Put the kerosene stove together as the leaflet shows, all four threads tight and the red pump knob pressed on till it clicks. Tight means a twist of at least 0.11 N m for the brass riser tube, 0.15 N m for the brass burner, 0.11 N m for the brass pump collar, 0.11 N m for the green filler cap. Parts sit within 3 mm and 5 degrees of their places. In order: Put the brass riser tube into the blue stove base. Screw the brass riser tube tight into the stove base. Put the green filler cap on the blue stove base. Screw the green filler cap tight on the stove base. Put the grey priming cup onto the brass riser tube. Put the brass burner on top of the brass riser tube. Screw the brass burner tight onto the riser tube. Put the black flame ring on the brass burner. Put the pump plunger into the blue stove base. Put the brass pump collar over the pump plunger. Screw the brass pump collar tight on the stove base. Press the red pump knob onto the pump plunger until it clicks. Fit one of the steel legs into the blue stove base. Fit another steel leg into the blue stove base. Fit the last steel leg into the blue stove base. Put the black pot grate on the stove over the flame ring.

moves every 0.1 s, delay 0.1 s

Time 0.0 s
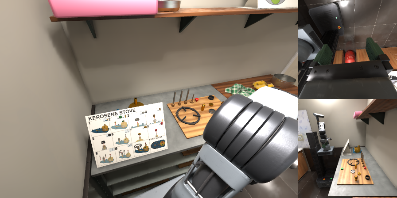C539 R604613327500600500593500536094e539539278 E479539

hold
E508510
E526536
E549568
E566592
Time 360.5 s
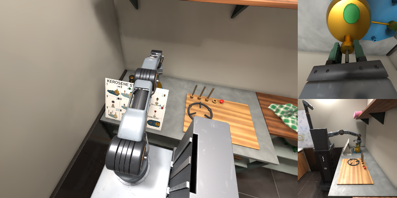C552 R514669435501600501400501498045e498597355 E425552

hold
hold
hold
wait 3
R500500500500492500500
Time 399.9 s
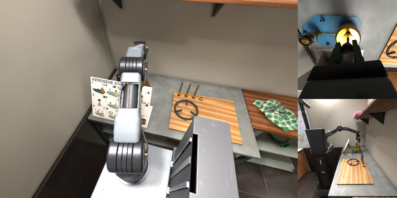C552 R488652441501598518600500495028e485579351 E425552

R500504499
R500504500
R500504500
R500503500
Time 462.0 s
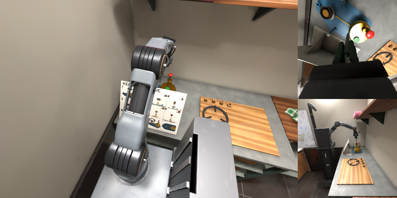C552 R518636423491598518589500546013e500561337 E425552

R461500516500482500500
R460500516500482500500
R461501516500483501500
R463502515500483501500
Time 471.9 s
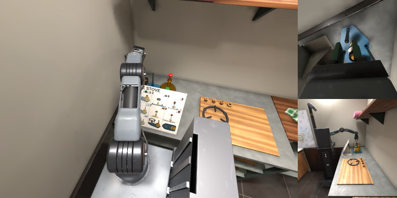C552 R477659440482598510545500589028e485587354 E425552

R518479490499496498500
R523482487499494497500
R527485485498491496500
R529487485498490495500
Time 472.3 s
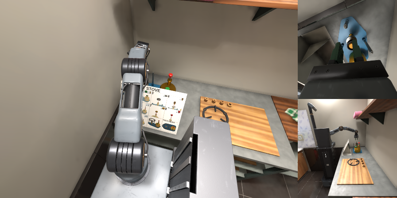C552 R486651435485599507538500593028e489578350 E425552

R528489486498490495500
R525490488498491495500
R522491490499492496500
R518493492499494497500
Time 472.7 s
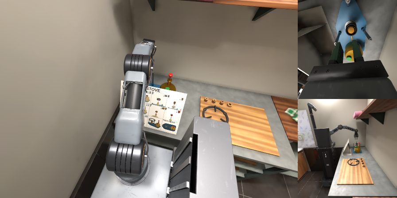C552 R498646430491600502524500597028e492573347 E425552

R514495494499497498500
R507498497
hold
hold
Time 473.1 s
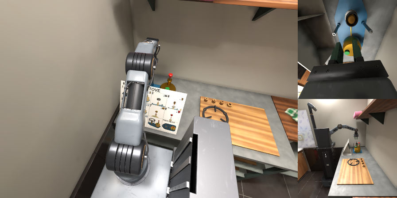C552 R503645427493600501520500598028e494572346 E425552

hold
B496500502
B492500504
B492500504
B493500502
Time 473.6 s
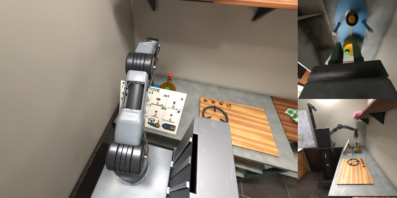C552 R503645428493600501520500598028e494572346 E425552

B484500501
B470500500
B457500500
B449500499
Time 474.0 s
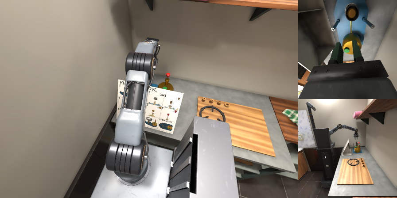C552 R503645427493600501520500598028e497572345 E425552

B448500500
B454500500
B464500500
B478500500
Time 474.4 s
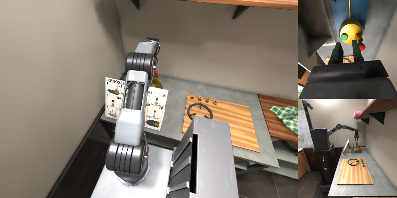C552 R503645428493600501520500598028e495572346 E425552

hold
hold
hold
hold
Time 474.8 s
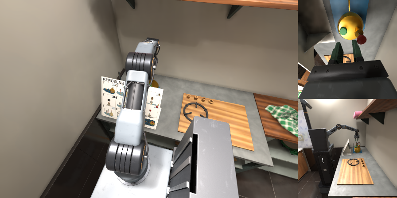C552 R503645427493600501520500598028e494572346 E425552

hold
hold
R512500494500499500503
R525499487500497499500
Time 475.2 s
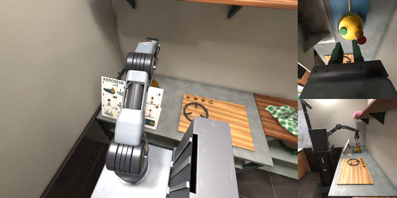C552 R503645427493600501520500598028e495571346 E425552

R533499483500495498500
R535500481500494498500
R536500481500494498495
R537500482499494498500
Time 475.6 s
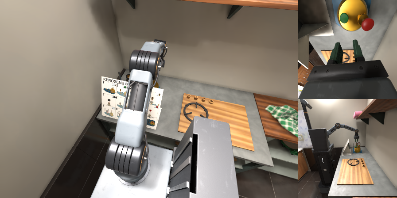C552 R518645420496600501512500599031e501566341 E425552

R538502481499494498500
R539505479500494498506
R538507478500494499500
R536508477500494499500
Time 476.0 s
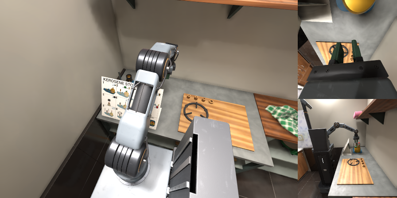C552 R535646411498600500503500600026e508565337 E425552

R533511476500494499500
R531513474500494499500
R530516473500494499500
R530517474500493499500
